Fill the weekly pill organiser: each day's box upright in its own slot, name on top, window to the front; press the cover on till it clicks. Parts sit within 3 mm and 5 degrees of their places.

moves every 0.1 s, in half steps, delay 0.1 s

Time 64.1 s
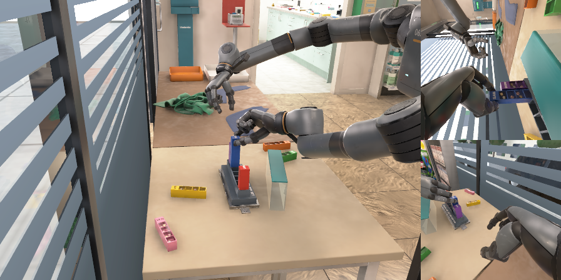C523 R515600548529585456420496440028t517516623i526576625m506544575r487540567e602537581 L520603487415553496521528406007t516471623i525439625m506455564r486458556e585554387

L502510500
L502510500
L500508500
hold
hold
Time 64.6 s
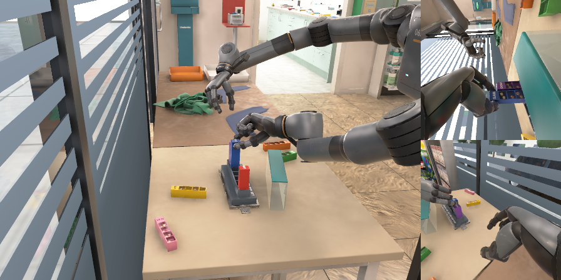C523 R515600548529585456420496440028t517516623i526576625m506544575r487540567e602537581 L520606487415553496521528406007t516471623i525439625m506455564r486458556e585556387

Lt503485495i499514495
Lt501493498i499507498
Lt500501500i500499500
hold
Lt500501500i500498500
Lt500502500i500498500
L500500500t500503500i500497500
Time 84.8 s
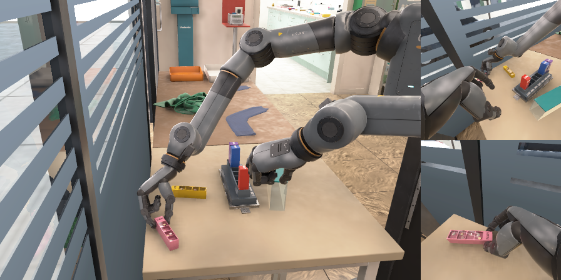C523 R471633429518581445402507479007t516529623i525560625m506544570r487540562e535541511 L534595416505590543599502486027t517484623i526423625m506456575r487460566e633534353

R502496500m500500497r500500497
R502488500
R504472501
R507454503502498502500t504515496i499485495m500500497r500501498
R509438504503496505500
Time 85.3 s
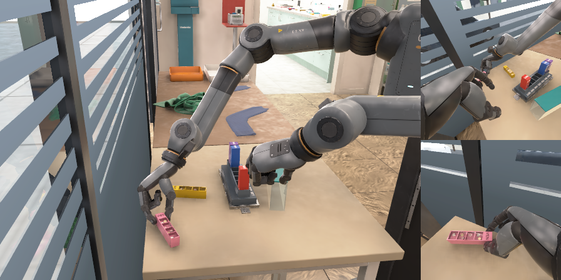C523 R471629429518582445402507479007t515529623i525560624m506544566r487540558e534538512 L533595416505590543599502486027t517484623i526423625m506456575r487460566e633534353

R514424509505492511500
R524422515510488516500m500501499r500502499
R532426522513484522500e518424535
R538438524516482525500
R539454526516480527500
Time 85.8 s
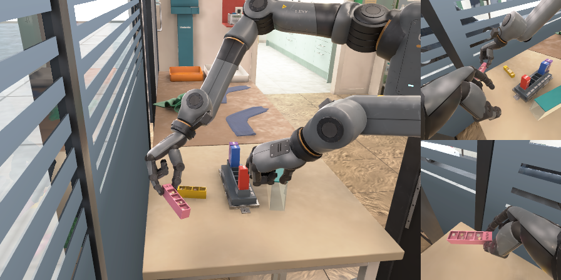C523 R477610433510588453405494469007t516529623i525560625m506545563r486543556e536518519 L534595416505590543599502486027t517484623i526423625m506456575r487460566e633534353

R536464525517480529500
R536470525517480529500
R536470525517480529500
R535474527516480527500
R535478527516480527500
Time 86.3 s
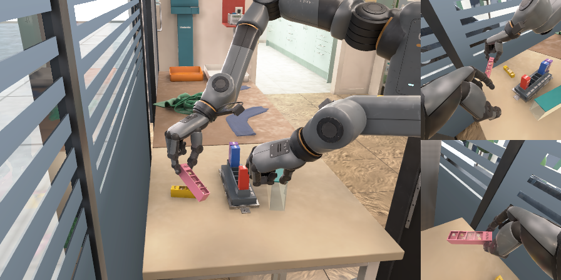C523 R486602441491594468416475451007t516529623i525560625m506545563r486543556e544509529 L534595416505590543599502486027t517484623i526423625m506456575r487460566e632534353

R535480527517480529500
R533484527514480527500
R533492529514480527500
R531498530516480527500
R529498528517480529500
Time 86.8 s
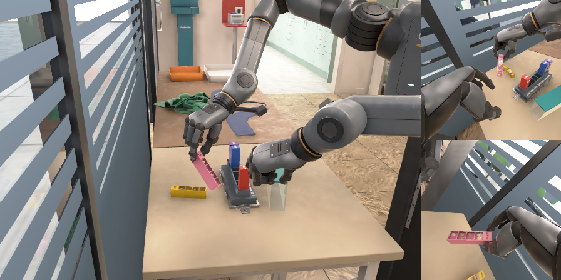C523 R494598451468593479438463430007t516529623i525560625m506545563r486543556e553505538 L534595416505590543599502486027t517484623i526423625m506456575r487460566e632534353

R526498525517480529500
R522500526516480527500e522498515
R520500526516482527500t505515496i499485494
R520500526517480529500
R520502526516480527500
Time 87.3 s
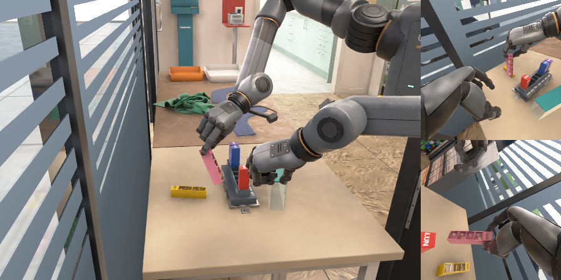C523 R499598458449585485460461417007t516528623i525560625m506545563r486543556e557504541 L534595416505590543599502486027t517484623i526423625m506456575r487460566e633534353

R518502527516480527500
R519502529515482529500
R522504532515482529500
R525504535516480527500
R529502536516480527500
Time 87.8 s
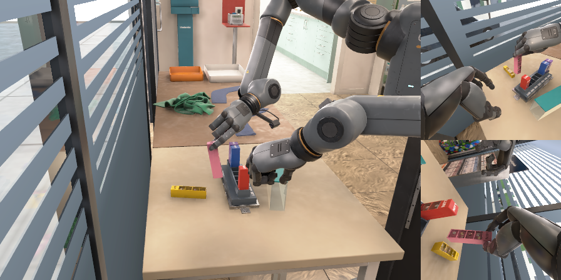C523 R503598466430570485487467406008t517528623i525560625m506545563r486543556e561502544 L534595416505590543599502486027t517484623i526423625m506456575r487460566e633534353

R538502543516482525500e528490514
R550504550511486520500
R558506548507492513500
R556514539
R545518525e494494493
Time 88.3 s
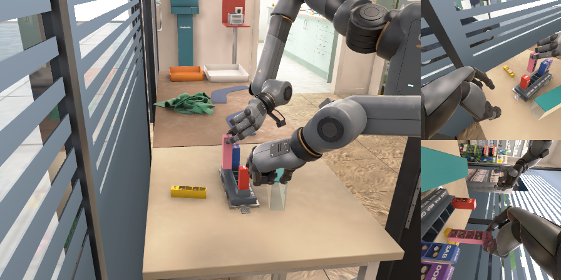C523 R515598479420558483504477403008t517528623i525560625m506545563r486543556e569498547 L534595416505590543599502486027t517484623i526423625m506456575r487460566e632534353

R528514516500500500500
R514508509
R507504503
hold
hold
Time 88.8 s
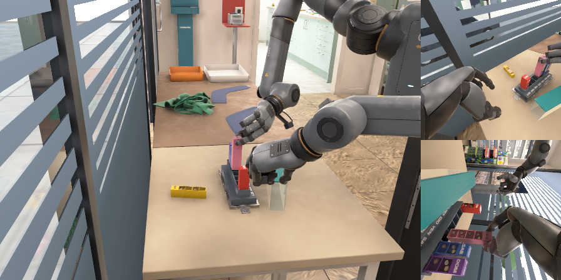C523 R520601482420558483504477403008t517528623i525560625m506545563r486543556e568498546 L534595416505590543599502486027t517484623i526423625m506456575r487460566e633534353

R500498500
hold
R500500502
R501500504
R501502506
R501502506498498500500
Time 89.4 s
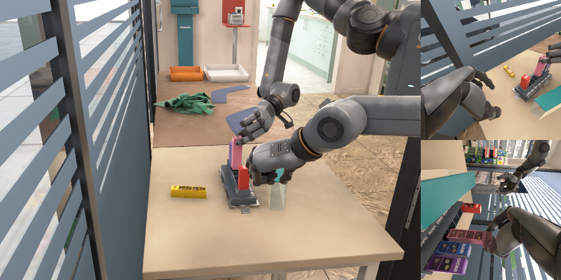C523 R521601483420558483504477403008t517528623i525560625m506545563r486543556e568497546 L534595416505590543599502486027t517484623i526423625m506456575r487460566e633534353

R501504506
R499504506
hold
R500500502
hold
hold
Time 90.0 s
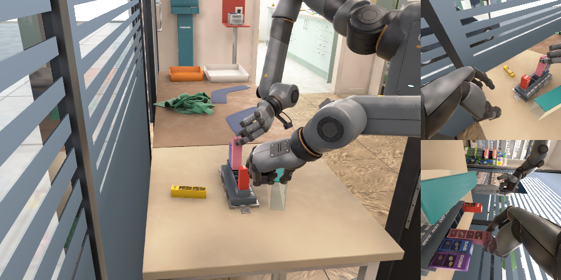C523 R521602484420558481505476403008t517528623i525560625m506545563r486543556e567498546 L534595416505590543599502486027t517484623i526423625m506456575r487460566e633534353

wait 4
R500500498
R500502498
hold
R500504500
R500506500
R500506500
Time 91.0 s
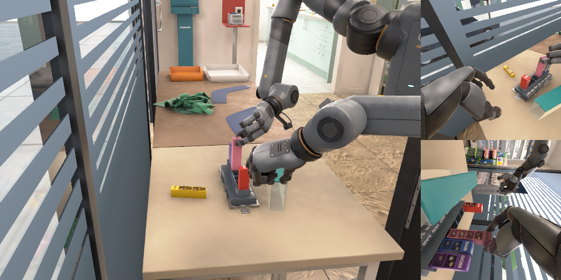C523 R520602483420558481505476403008t517528623i525560625m506545563r486543556e566498545 L534595416505590543599502486027t517484623i526423625m506456575r487460566e633534353

R502504500
R502506502
R502508502
R500508502e484506491
R500510500
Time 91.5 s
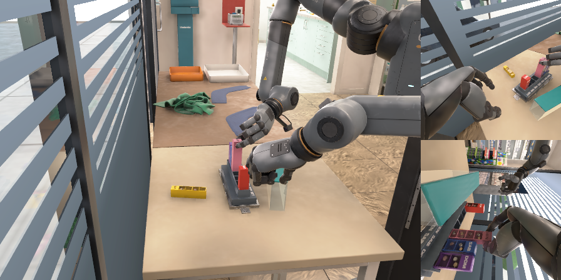C523 R521604484420557481505476403008t517528623i525560625m506545563r486543556e565500545 L534595416505590543599502486027t517484623i526423625m506456575r487460566e633534353

R500510498
R500510498
R500508500
hold
Rt502515496
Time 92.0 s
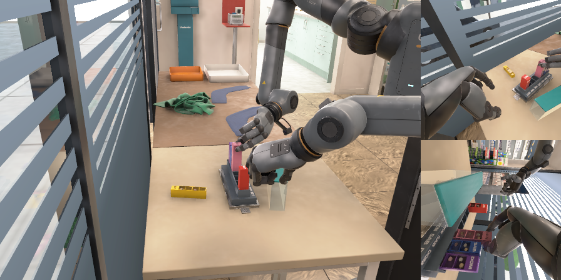C523 R520607484420558481505476403008t517528623i525560625m506545563r486543556e561502543 L534595416505590543599502486027t517484623i526423625m506456575r487460566e633534353

hold
R500500500
hold
Rt502512497i499488496
Rt501505499i500495499
Rt500499500i500501500
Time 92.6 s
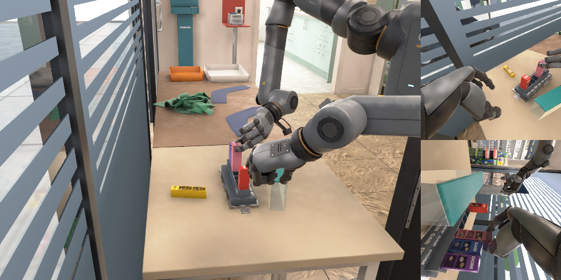C523 R520607484420558481505476403008t517528623i525560625m506545563r486543556e561502543 L534595416505590543599502486027t517484623i526423625m506456575r487460566e633534353

Ri500501500
Rt500498500i500501500
Rt500498500i500502500
Rt500495500i500506500m500500501r500499501
Rt500493500i501509499m500499505r500499505
Rt501495500i501508500m500500506r500497506
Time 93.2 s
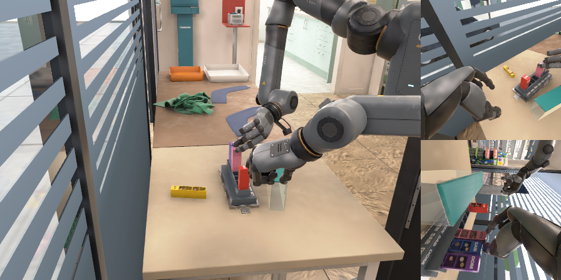C523 R520607484420558481505476403013t516525623i525564625m506545563r486543556e561502543 L534595416505590543599502486027t517484623i526423625m506456575r487460566e633534353

Rt501498500m500500506r500498507
Rt501499500m500500506r500499505
Rm500500505r500500504
Rm500499504
Rt501499501r500500502
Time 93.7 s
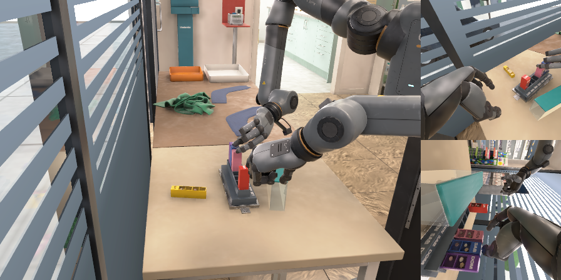C523 R520607484420557482505476403021t516521623i526572625m506544573r487540565e561502543 L534595416505590543599502486027t517484623i526423625m506456575r487460566e633534353

Rm500500501
Rt502499501
R500494500
R500484500
R498466498t501500500
R496452499t499501500
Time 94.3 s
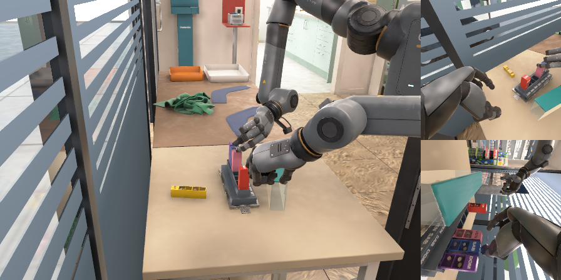C523 R520605484420558482505476403021t518520624i526572625m506544575r487540567e562500544 L534595416505590543599502486027t517484623i526423625m506456575r487460566e633534353

R477460505507502494500
R454480513514508489500
R441498522521512485500
R441508528525512482500t500499500i500501500
R439510530525512482500t500495500i501505500
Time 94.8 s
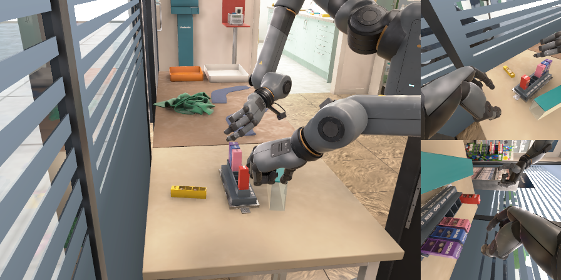C523 R511599488425566494497488401021t517521624i526572625m506544575r487540567e573492546 L534595416505590543599502486027t517484623i526423625m506456575r487460566e633534353

R441512530524514480500
R443512527524514480500
R442514526525514482500
R439520522522516479500
R440526518515516476500
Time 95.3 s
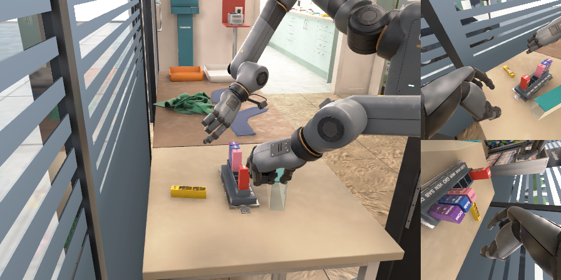C523 R495602496439577519485513402028t517516624i526577625m506544575r487540567e567494544 L534595416504590543599502486027t517484623i526423625m506456575r487460566e633534353

R450524514510514479500
R461520509507512484500
R469518507507510486500e463504472
R468518503507512484500
R465522498503514479500
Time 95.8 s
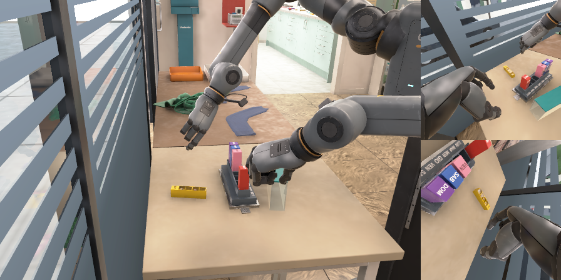C523 R485608499455583531477523405028t517516624i526577625m506544575r487540567e559497539 L534595416505590543599502486027t517484623i526423625m506456575r487460566e633534353

R461518490501516475500
R465512479498516472500
R471508472495516470500
R477508464495516470500e474568494
R483508461493516471500
